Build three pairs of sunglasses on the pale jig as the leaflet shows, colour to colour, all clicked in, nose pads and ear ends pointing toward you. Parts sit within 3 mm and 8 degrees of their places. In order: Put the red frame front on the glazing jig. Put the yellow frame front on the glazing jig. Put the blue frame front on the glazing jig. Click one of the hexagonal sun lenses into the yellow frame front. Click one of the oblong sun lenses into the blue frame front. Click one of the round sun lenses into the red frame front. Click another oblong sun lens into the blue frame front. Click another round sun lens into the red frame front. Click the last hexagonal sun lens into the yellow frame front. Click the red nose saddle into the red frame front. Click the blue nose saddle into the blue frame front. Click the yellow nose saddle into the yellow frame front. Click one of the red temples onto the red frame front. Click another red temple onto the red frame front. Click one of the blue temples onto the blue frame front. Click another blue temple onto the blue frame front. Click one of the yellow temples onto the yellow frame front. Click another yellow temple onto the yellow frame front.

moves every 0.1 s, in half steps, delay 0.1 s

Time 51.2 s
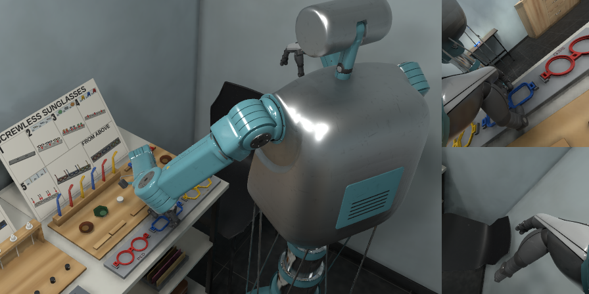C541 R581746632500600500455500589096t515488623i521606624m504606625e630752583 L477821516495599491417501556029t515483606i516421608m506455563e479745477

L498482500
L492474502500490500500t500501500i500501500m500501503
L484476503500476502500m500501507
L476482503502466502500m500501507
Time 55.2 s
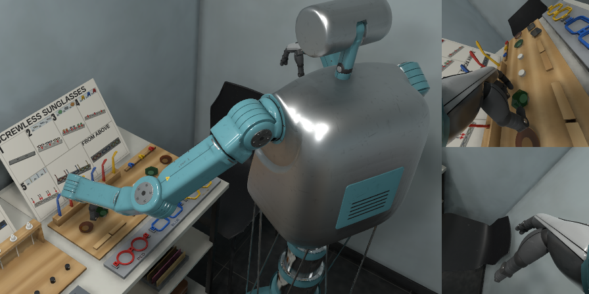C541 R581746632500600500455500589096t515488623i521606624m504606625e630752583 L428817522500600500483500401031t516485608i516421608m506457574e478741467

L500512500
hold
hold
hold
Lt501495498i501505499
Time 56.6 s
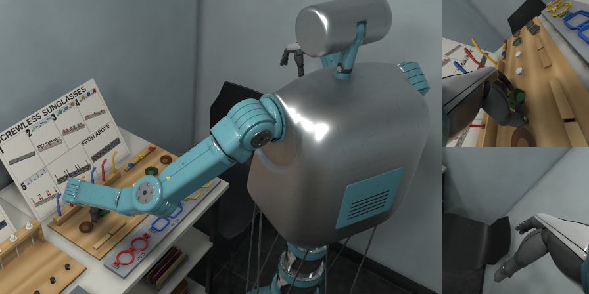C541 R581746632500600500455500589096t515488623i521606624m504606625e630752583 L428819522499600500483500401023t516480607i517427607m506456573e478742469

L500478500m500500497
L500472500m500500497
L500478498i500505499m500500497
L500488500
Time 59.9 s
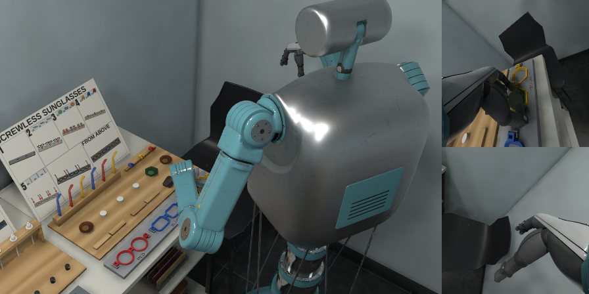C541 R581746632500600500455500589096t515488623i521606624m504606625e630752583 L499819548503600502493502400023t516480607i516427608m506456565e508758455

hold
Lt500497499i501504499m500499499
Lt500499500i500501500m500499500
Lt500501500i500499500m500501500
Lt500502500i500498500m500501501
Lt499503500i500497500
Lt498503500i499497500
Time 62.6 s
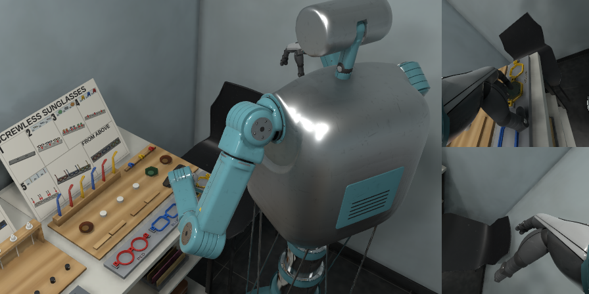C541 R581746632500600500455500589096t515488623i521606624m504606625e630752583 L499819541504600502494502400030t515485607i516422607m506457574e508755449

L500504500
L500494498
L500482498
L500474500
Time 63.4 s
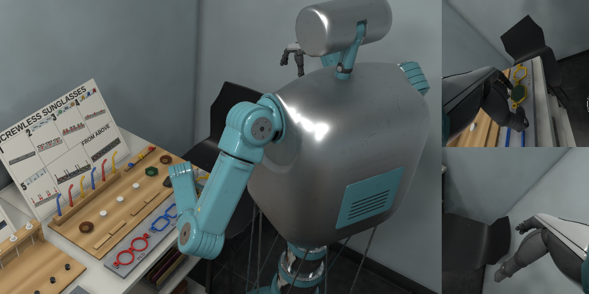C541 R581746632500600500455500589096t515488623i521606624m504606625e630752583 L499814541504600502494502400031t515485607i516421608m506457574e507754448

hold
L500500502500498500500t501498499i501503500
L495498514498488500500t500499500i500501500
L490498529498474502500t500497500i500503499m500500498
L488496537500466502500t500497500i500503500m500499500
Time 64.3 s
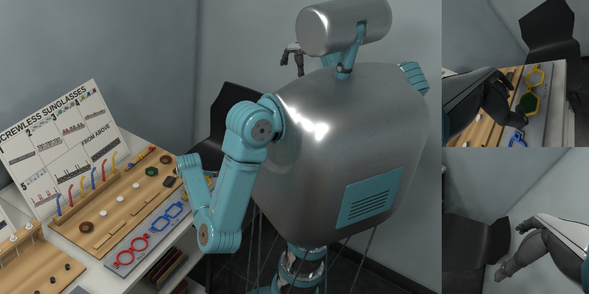C541 R581746632500600500455500589096t515488623i521606624m504606625e630752583 L495813551503600501527500404025t516481606i516426607m506456574e519762457

L488496537498466502500e537520552
L486498537498464502500e523514547
L486498537500464502500e513510545
L486496539500464502500e507508548
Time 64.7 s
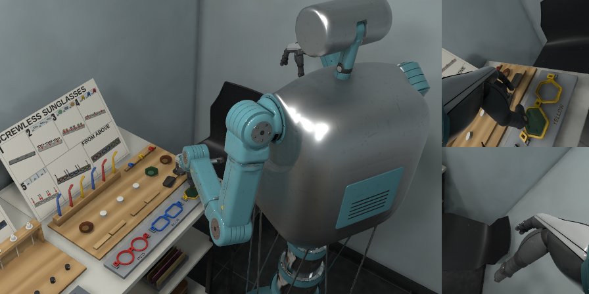C541 R581746632500600500455500589096t515488623i521606624m504606625e630752583 L492812559502600501551500414025t517481606i516426607m506457574e527766468

L488496539498464502500e505508550
L486496539498464502500e501506552
L488496539500466502500e499502552
L488498537500466500500e495500552
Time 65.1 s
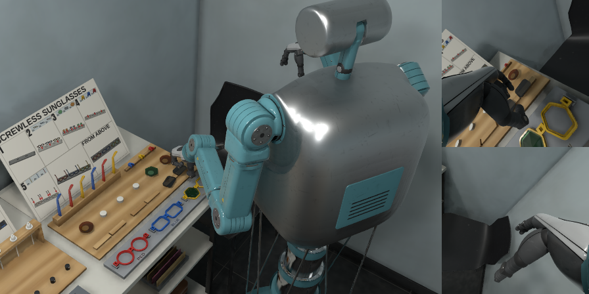C541 R581746632500600500455500589096t515488623i521606624m504606625e630752583 L490811567501600500572500430025t517481606i516426607m506457574e527767479

L488500535498466500500e493498553
L490504529498474502500e493498543
L491508523500482502500e492496529
L497508512
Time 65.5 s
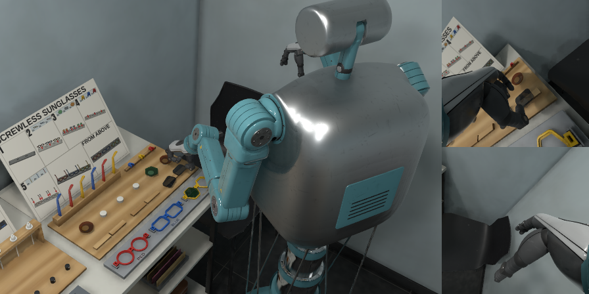C541 R581746632500600500455500589096t515488623i521606624m504606625e630752583 L487812574500600500585500447025t517481606i516426607m506457574e526767489

hold
hold
hold
L500518500e488500497
L498534500e476498496
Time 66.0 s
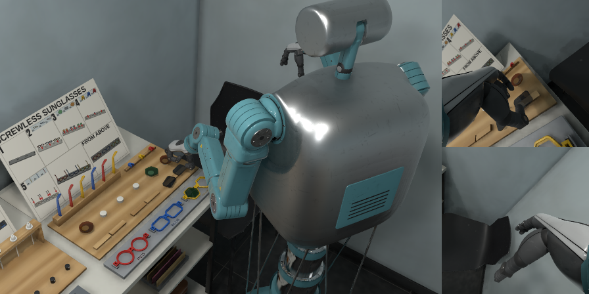C541 R581746632500600500455500589096t515488623i521606624m504606625e630752583 L487813575500600500586500449025t517481606i516426607m506457574e526767491

L498534500e476498496
L500524500e482498497
L500514500e490498499
hold
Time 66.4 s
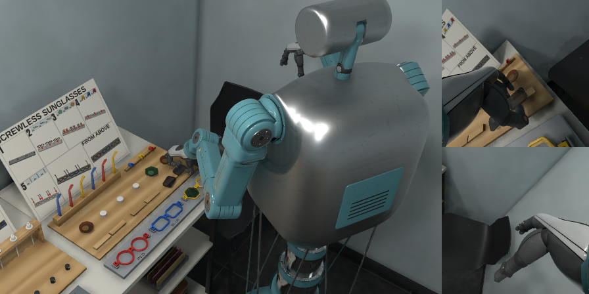C541 R581746632500600500455500589096t515488623i521606624m504606625e630752583 L487819575500600500586500449025t517481606i516426607m506457574e521766490

L500500500
hold
Lt500498500i500503500
Lt500496500i500505500
Le488498501
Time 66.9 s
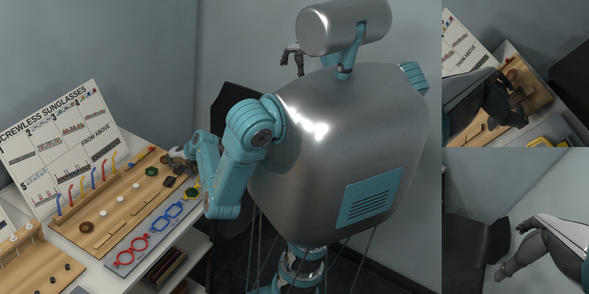C541 R581746632500600500455500589096t515488623i521606624m504606625e630752583 L487820575500600500586500449023t517480606i517427607m506457574e521766490

Li500505500
L500500500t500498500i500505500
Lt501497500i501505500
L502498500t500501500i500501500
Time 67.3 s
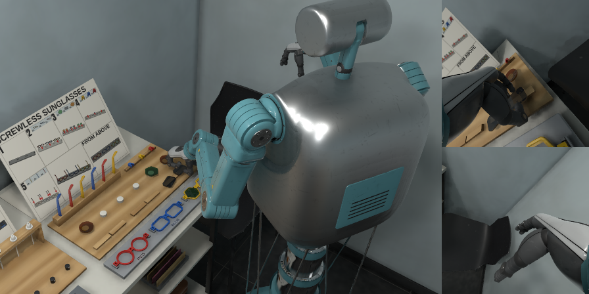C541 R581746632500600500455500589096t515488623i521606624m504606625e630752583 L487820575500600500586500449017t517477606i517432608m506457574e519766490

L500492500t500498499i500502499m500500499e492500500
L500484500t500497499i501503498m500500497e482498499
L498476500t500496499i501504499e474494498
L500474500m500500497e470492498
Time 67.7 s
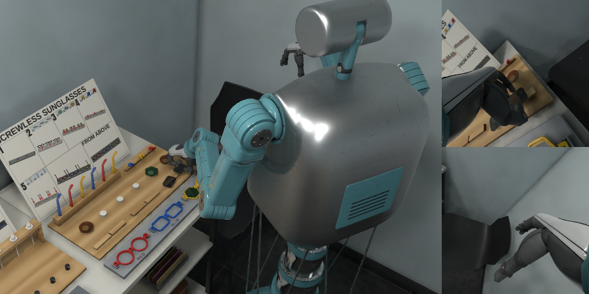C541 R581746632500600500455500589096t515488623i521606624m504606625e630752583 L487817575500600500586500449017t517476607i517432608m506456572e518766489

L500482500m500500497e480496499
Li500505498m500500497e492498500
Lm500500497
hold
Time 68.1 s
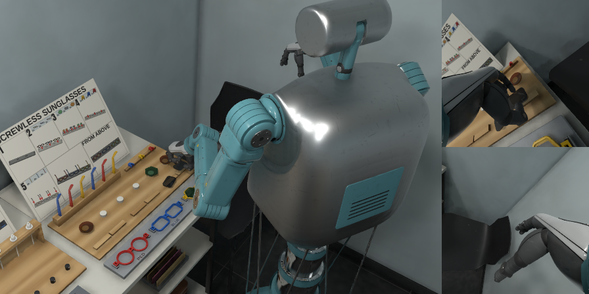C541 R581746632500600500455500589096t515488623i521606624m504606625e630752583 L487814575500600500586500449017t517476607i517432608m506456569e514765489

L500500496m500500497
L497500478
L491500452502500500500
L485500425504502500500
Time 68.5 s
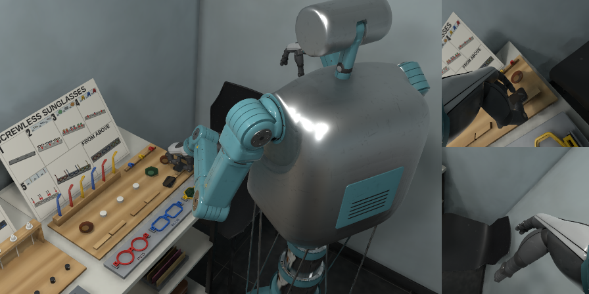C541 R581746633500600500455500589096t515488623i521606624m504606625e630752583 L486814572500600500586500449017t517476607i517432608m506456565e513765487

L482500405504502500500
L479500395504502500500
L479500393504502500500e481468387
L479500393506502500500e481458387
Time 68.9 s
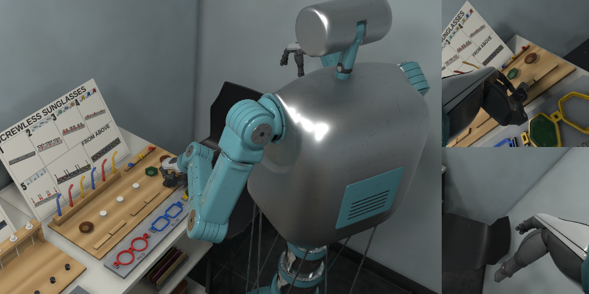C541 R581746632500600500455500589096t515488623i521606624m504606625e630752583 L483814552500600504585502448017t517476607i517432608m506456565e511763467

L481500393506502500500e485448391
L481500393504504500500e492440398
L479500395504504500500e496434406
L482502403504502500500e499434418
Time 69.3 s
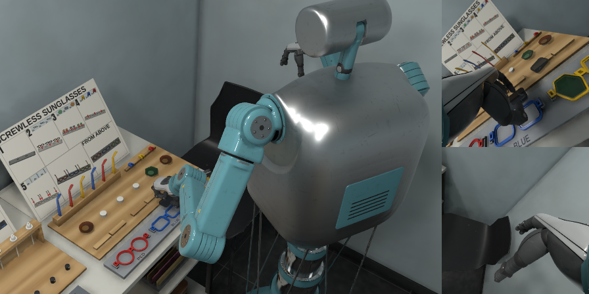C541 R581746632500600500455500589096t515488623i521606624m504606625e630752583 L479814529501600508584504446017t517476607i517432608m506456565e508752444

L485506415504502500500
L488514443
L494520468
L497514488
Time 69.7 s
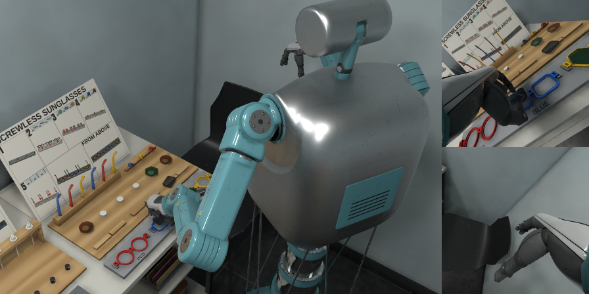C541 R581746632500600500455500589096t515488623i521606624m504606625e630752583 L476816514501599510583505445017t517476607i517432608m506456565e509740430

hold
hold
hold
L502504502
L502508504500502500500
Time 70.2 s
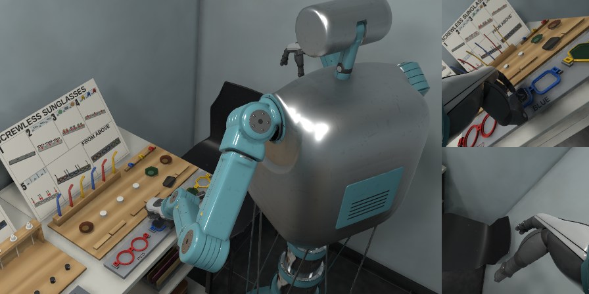C541 R581746632500600500455500589096t515488623i521606624m504606625e630752583 L476817513501600510583505445017t517476607i517432608m506456565e510740429

L500510504
L500510502500502500500
hold
L500502500
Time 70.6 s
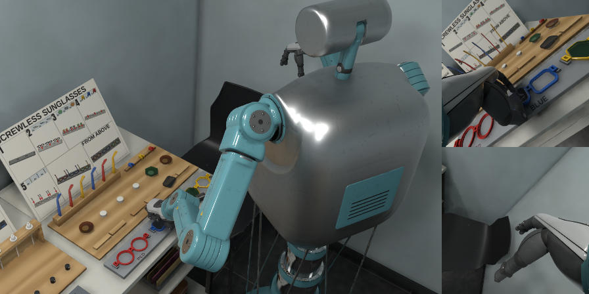C541 R581746632500600500455500589096t515488623i521606624m504606625e630752583 L476819514501600510582505444017t517476607i517432608m506456565e510741430

hold
hold
Lt500499499i501503499
Lt499500500i500501500
Lt500501500i500499500
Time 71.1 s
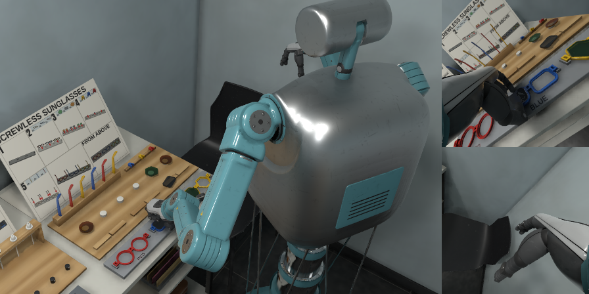C541 R581746632500600500455500589096t515488623i521606624m504606625e630752583 L476819514501600510582505444017t517476607i517432608m506456565e510741430

Lt500502500i500498500
Lt500503500i500497500
Lt500504500i500496500
Lt499504500i499496500
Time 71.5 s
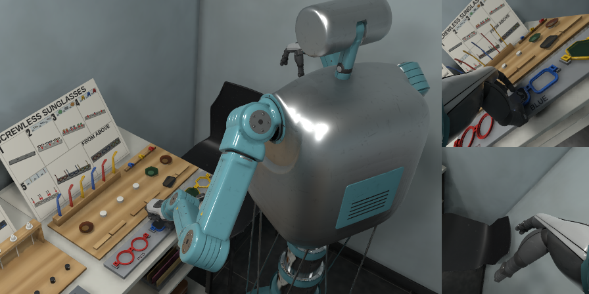C541 R581746632500600500455500589096t515488623i521606624m504606625e630752583 L476819514501600510582505444020t517478607i517430609m506456565e510741430

Lt499503500
Lt499502500
Lt500499500i500499499m500500504
Lm500500506
L500498500m500500506
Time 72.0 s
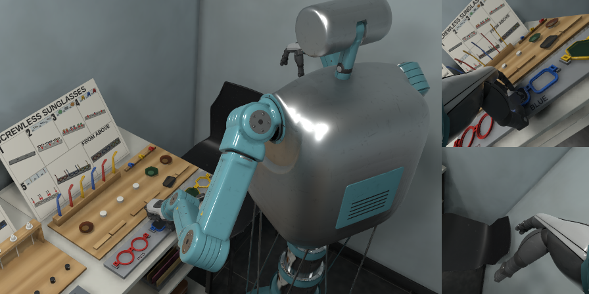C541 R581746632500600500455500589096t515488623i521606624m504606625e630752583 L476819514501600510582505444025t516482607i516426608m506457566e510741430

L500496500m500500505
L500496500t500499500
L500494500m500500502
L502492498
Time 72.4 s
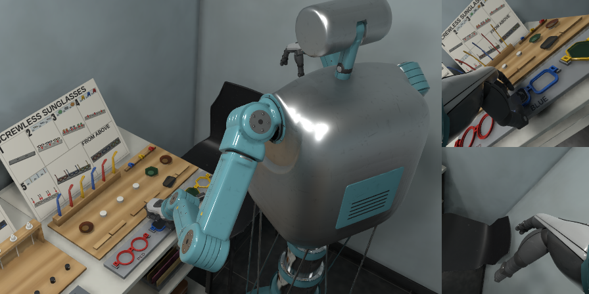C541 R581746632500600500455500589096t515488623i521606624m504606625e630752583 L476818514501600510582505444024t516481607i516426608m506457573e510741430

L506494496m500500501
L513496491
L519498487
L521502487
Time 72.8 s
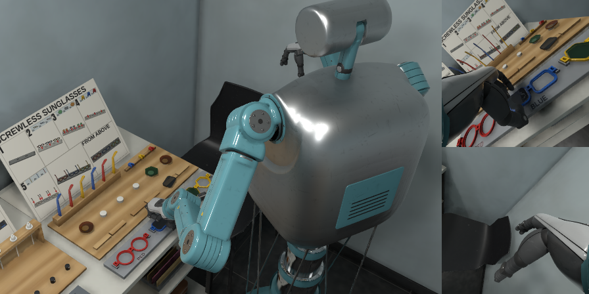C541 R581746632500600500455500589096t515488623i521606624m504606625e630752583 L477817513501600510582505443024t516480607i516426608m506457574e511740429

L517506489
L510510495
L502510498
L500510500
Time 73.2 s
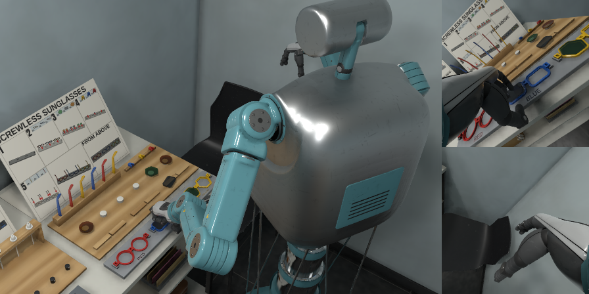C541 R581746632500600500455500589096t515488623i521606624m504606625e630752583 L481818511501600510582505444024t516480607i516426608m506457574e514740427

L500508500
L500508500
Li500500501
hold
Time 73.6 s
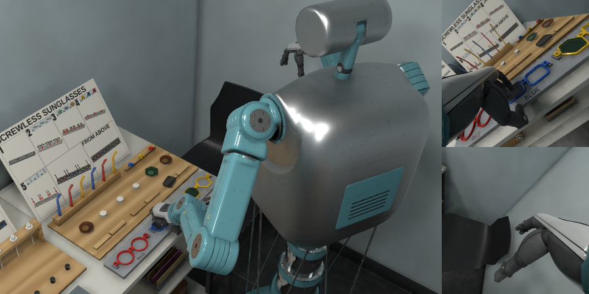C541 R581746632500600500455500589096t515488623i521606624m504606625e630752583 L481819511501599510582505444023t516480607i517426607m506457574e515741428

L502498500
L502488500
L500478500
L498472500
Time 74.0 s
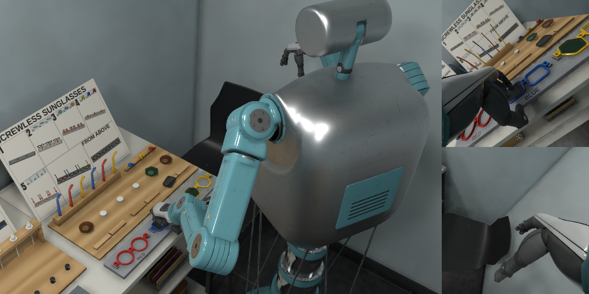C541 R581746632500600500455500589096t515488623i521606624m504606625e630752583 L481818511501600510582505444023t516480607i516426608m506457574e515740427

L500478500
hold
L500498500
hold
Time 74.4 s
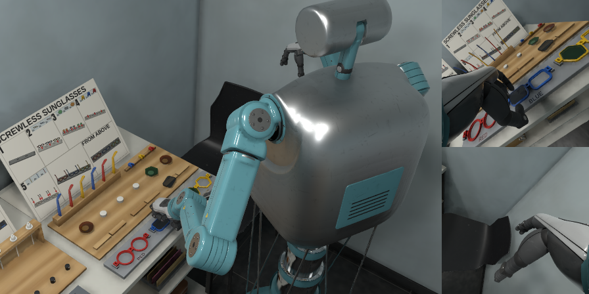C541 R581746632500600500455500589096t515488623i521606624m504606625e630752583 L481814511501600510582505443023t516480607i516426608m506457574e514738426

hold
L478498497t499505501i499495500
L454496497498498500500t499506501i499495501e456484505
L426494495496498500500
L407494492496498500500
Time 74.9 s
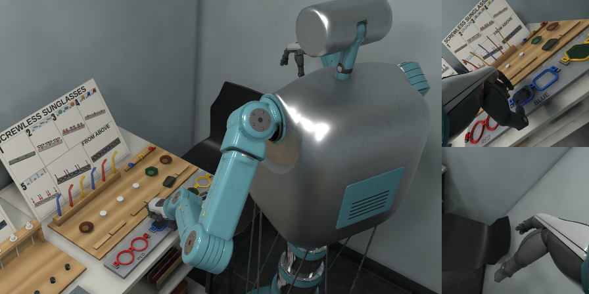C541 R581746632500600500455500589096t515488623i521606624m504606625e630752583 L476814510501600509583504444029t515483608i516422608m506457574e509737427

L399494490496498500500
L397494490494496500500
L395492492494496500500
L395492492494498500500e430464532
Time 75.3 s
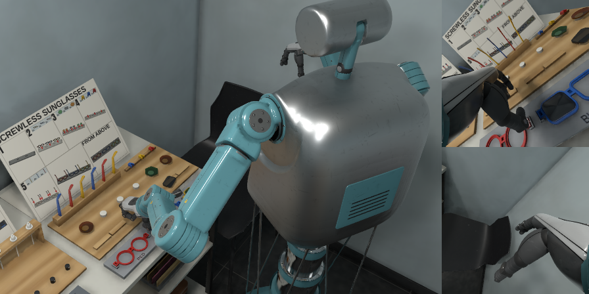C541 R581746632500600500455500589096t515488623i521606624m504606625e630752583 L456813508501600506584502445031t515485608i516421609m506457574e495731430

L395494492494498500500e432462536
L399494490496496500500e438464540
L407494492496496502500
L417496493496498502500
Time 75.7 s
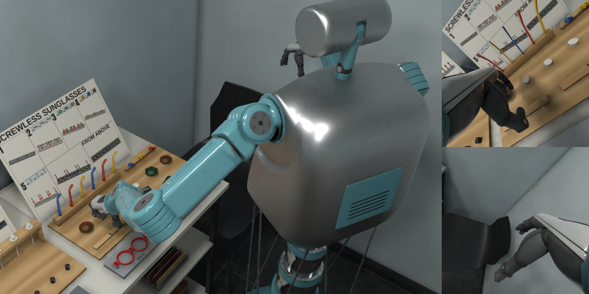C541 R581746632500600500455500589096t515488623i521606624m504606625e630752583 L433811506501600502585500447031t515485608i516421609m506457574e480723438

L442504496
L468510496498498500500
L488508499
L496504500
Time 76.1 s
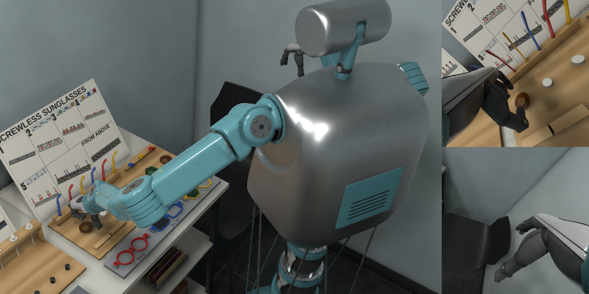C541 R581746632500600500455500589096t515488623i521606624m504606625e630752583 L420812505501600500586499448031t515485608i516421609m506457574e474721444

hold
hold
L502516500
L502532500
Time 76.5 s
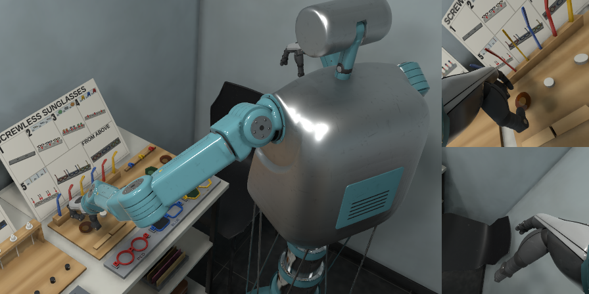C541 R581746632500600500455500589096t515488623i521606624m504606625e630752583 L420812505501600500586499449031t515485608i516421609m506457574e474721445

L502534500
L500524500
L500514500
hold
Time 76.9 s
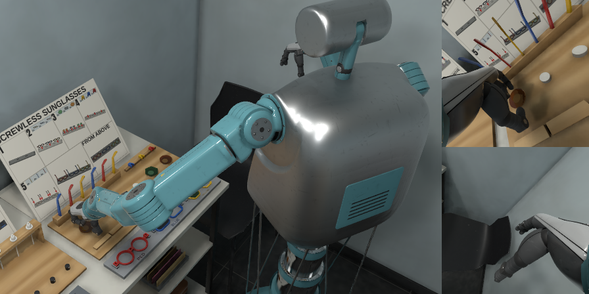C541 R581746632500600500455500589096t515488623i521606624m504606625e630752583 L420818505501600500586499449031t515485608i516421609m506457574e476727447

hold
hold
Lt501495499i501504499
L502500502
Li501504499
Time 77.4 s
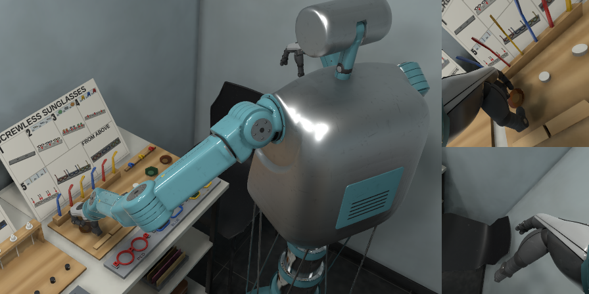C541 R581746632500600500455500589096t515488623i521606624m504606625e630752583 L420819505500600500586499449028t516483607i516423608m506457574e476727447

Lt501496499i501505499
Lt501496500i501505500
Lt500500499i500501500
Lt500498499i500502499m500500498
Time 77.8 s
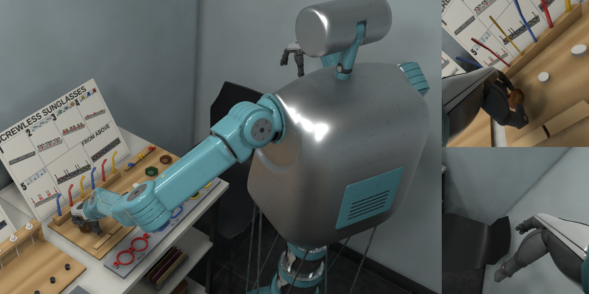C541 R581746632500600500455500589096t515488623i521606624m504606625e630752583 L420819505500600500586500449023t516480607i517427608m506457574e476727447

Li500503498m500500497
L500496500t500497500m500500497
L500486500m500500497
L498478500t500497499m500500497
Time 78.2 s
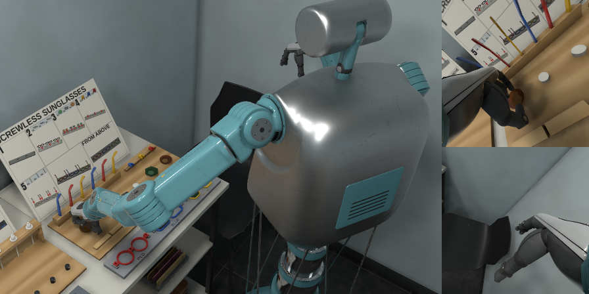C541 R581746632500600500455500589096t515488623i521606624m504606625e630752583 L420818505501600500586499449024t516480607i517427607m506457571e476727447

L500472500t500496499i500504500m500500497
L500478500m500500497
L500488500t500497499i500503500m500500497
Lt500498499m500499499
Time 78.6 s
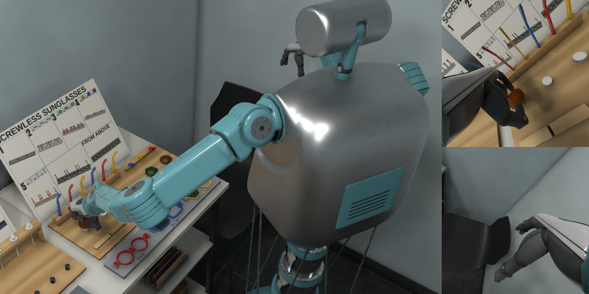C541 R581746632500600500455500589096t515488623i521606624m504606625e630752583 L420814505500600500586500449024t516480607i516427608m506457567e475723445

hold
Lm500500501
L509500491
L529500478502502500500
L552504459
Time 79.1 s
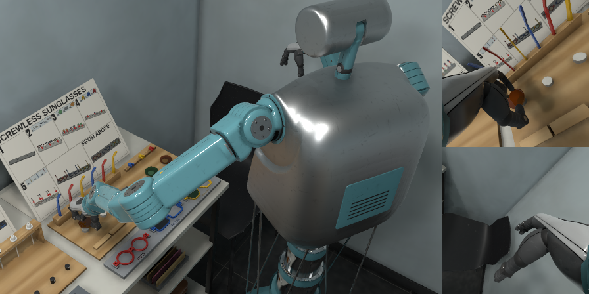C541 R581746632500600500455500589096t515488623i521606624m504606625e630752583 L421813505500600500586500449024t516480607i516427608m506456567e475722444

L573504443502502500500
L584502433502504500500
L588500428504504498500
L584502431
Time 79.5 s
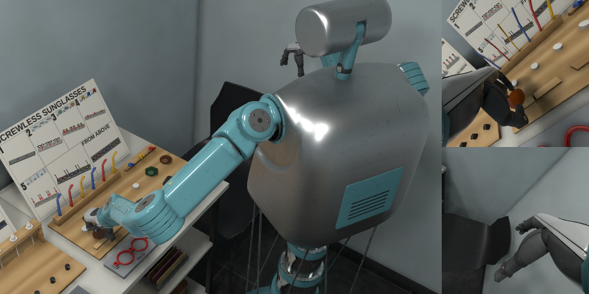C541 R581746632500600500455500589096t515488623i521606624m504606625e630752583 L433814496501600501585500447024t516480607i516427608m506456567e485721432

L578504437502502500500t500497499
L563510452502502500500i501504498m500500499
L538518472t500496499
L517518487t500497499m500499498
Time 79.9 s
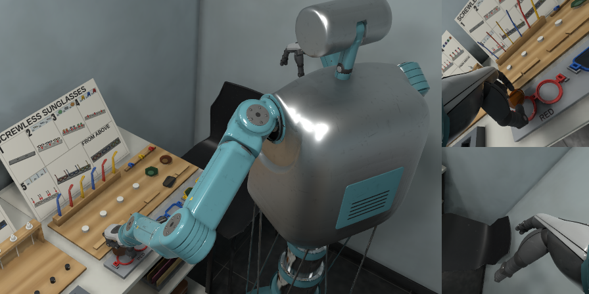C541 R581746632500600500455500589096t515488623i521606624m504606625e630752583 L451815481501600503584501445024t516480607i516427608m506456567e501720420

L506510496t500498499i500503499m500499500
Lm500500501
hold
hold
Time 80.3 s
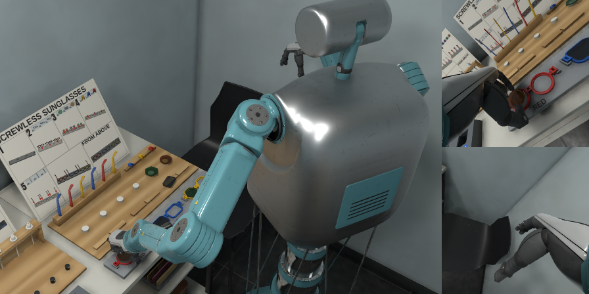C541 R581746632500600500455500589096t515488623i521606624m504606625e630752583 L453817479501600504584501445024t516480607i516427608m506456567e504721419

L500506502
L502510502
L502512502
L500510500
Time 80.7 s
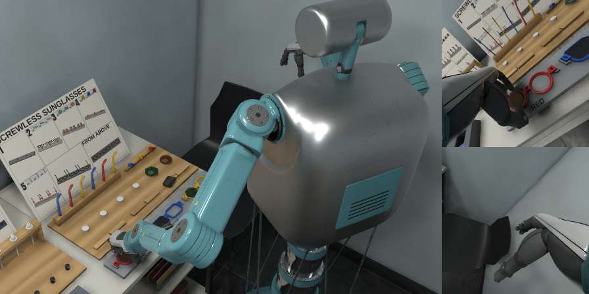C541 R581746632500600500455500589096t515488623i521606624m504606625e630752583 L454818480501600504584501445024t516480606i516427608m506456567e504722420

L500506500
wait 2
Lt500499500i500502500
Lt500500501i500501500
Lt500501500i500499500
Lt499502500i500498500
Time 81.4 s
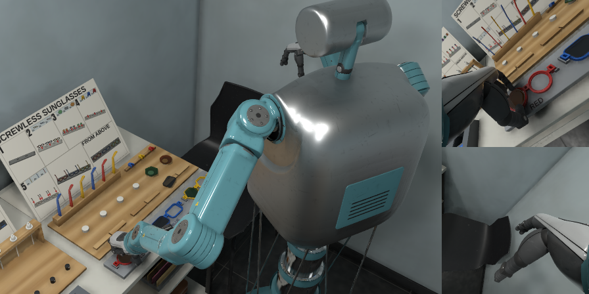C541 R581746632500600500455500589096t515488623i521606624m504606625e630752583 L454819480501600504584501445024t516480607i516426608m506456567e504723420

Lt499503500i500497500
Lt499504500i499496500
Lt499504501i499495501
Lt500504501
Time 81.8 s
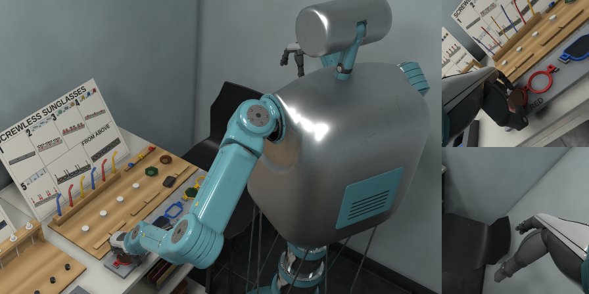C541 R581746632500600500455500589096t515488623i521606624m504606625e630752583 L454819480501600504584501445028t515483607i516423607m506456567e504723420

Lt501504501i500499500
Lt501502501m500500502
Lt500499500m500500504
L500496500m500500505
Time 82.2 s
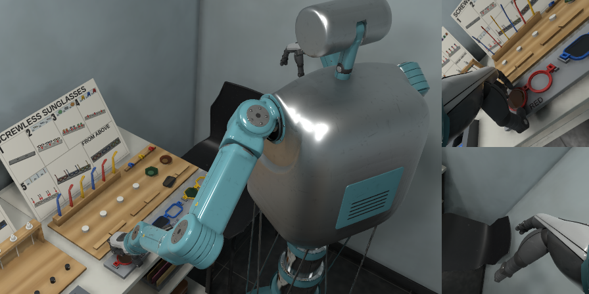C541 R581746632500600500455500589096t515488623i521606624m504606625e630752583 L454819480501600503584501445033t516487608i516421608m506456567e504723420

L500492500m500500505
L500490500
L500490500
L500490500
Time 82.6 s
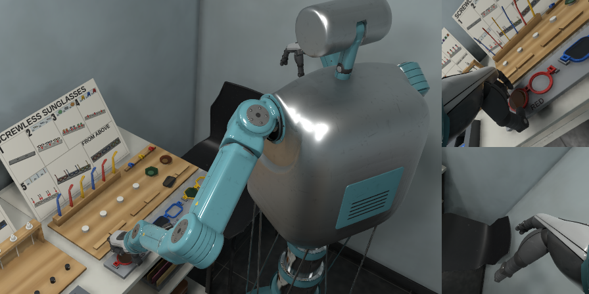C541 R581746632500600500455500589096t515488623i521606624m504606625e630752583 L454818480501600504584501445031t515485607i516421608m506456574e504723420

L506492496
L517496489
L523500483e517492489
L525502482
